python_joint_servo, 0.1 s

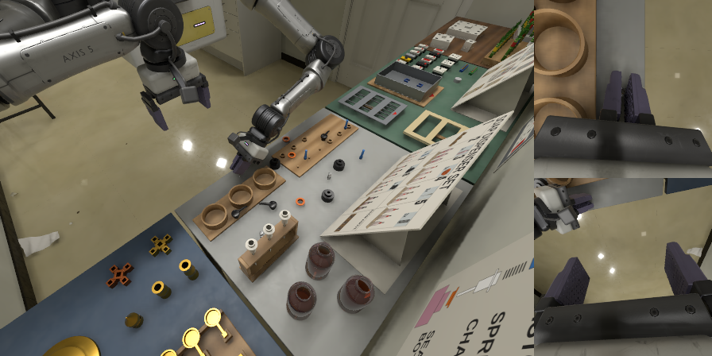R joints 93 48 -86 136 99 -93 88, 346 -168 304, -5 0 -100, 0 -100 0, 94. L joints 51 26 -92 108 65 -40 159, 352 -67 39, -9 -70 -71, -99 13 -1, 9. Torso joints 380. Base. Camera 789 -329 608, -47 41 -78, 69 73 -3
right.servo_j([1.625, 0.839, -1.496, 2.372, 1.732, -1.626, 1.543])
right.gripper.move(0.094)
left.servo_j([0.892, 0.457, -1.600, 1.879, 1.132, -0.697, 2.783])
left.gripper.move(0.009)
torso.move(0.380)
base.move(0.000, 0.000, 0.000)

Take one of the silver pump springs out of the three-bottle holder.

left.servo_j([0.891, 0.458, -1.599, 1.881, 1.129, -0.700, 2.787])
left.gripper.move(0.007)
